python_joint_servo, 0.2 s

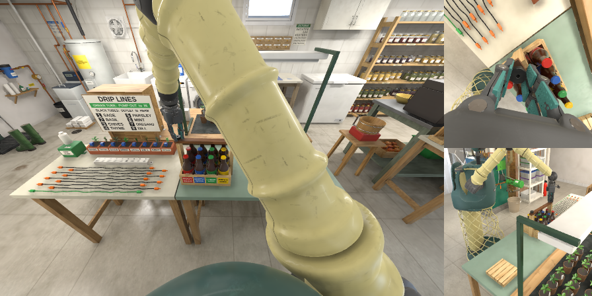R joints 141 -13 -2 89 15 -53 166, 824 -114 1076, 0 0 -100, 20 -98 0, 27. Torso joints 654. Base. Camera 128 -39 1515, 70 -34 -62, -44 -90 0
arm.servo_j([2.455, -0.228, -0.043, 1.545, 0.262, -0.917, 2.893])
arm.gripper.move(0.027)
torso.move(0.654)
base.move(0.000, 0.000, 0.000)

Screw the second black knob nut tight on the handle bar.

arm.servo_j([2.452, -0.231, -0.045, 1.541, 0.256, -0.923, 2.889])
arm.gripper.move(0.042)
